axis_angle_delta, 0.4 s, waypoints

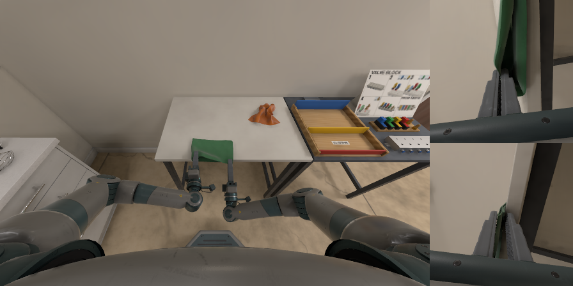R 535 -84 -8, 97 0 26, 26 0 -97, 16. L 565 102 28, 100 4 -8, -8 0 -100, 2. Base. Head 0 52. Camera 129 0 687, 61 0 -79, 0 -100 0

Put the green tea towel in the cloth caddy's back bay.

right position: 0.3 0.0 0.0; rotation: 0.35 0.68 0.64 0.1; gripper: 0.0
left position: 0.0 0.0 0.0; gripper: 0.0
base: 0.0 0.0 0.0
head: 0.1 0.0
